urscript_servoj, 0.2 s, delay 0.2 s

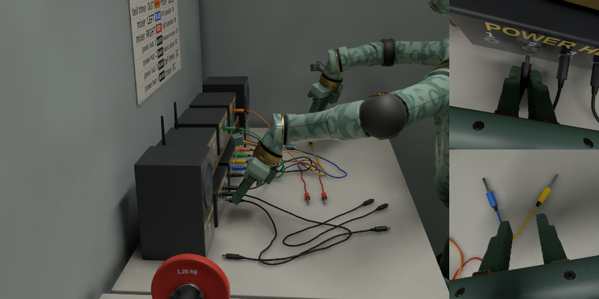R joints 99 29 -86 108 101 -119 136, 558 -124 114, 41 -15 -90, -34 -94 0, 30. L joints 107 77 -111 106 72 -63 79, 566 463 49, 53 17 -83, 31 -95 0, 10. Torso joints 229. Base. Camera -57 1758 622, 43 -85 -30, -90 -44 -4
servoj([1.7192, 0.5141, -1.4954, 1.8850, 1.7679, -2.0711, 2.3751]) # right
rq_move(186) # right
servoj([1.8715, 1.3373, -1.9310, 1.8488, 1.2636, -1.0914, 1.3717]) # left
rq_move(231) # left
set_torso([0.229])
set_base([0.000, 0.000, 0.0000])

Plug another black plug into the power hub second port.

servoj([1.8608, 1.3174, -1.9274, 1.8183, 1.2456, -1.0715, 1.3688]) # left
rq_move(255) # left
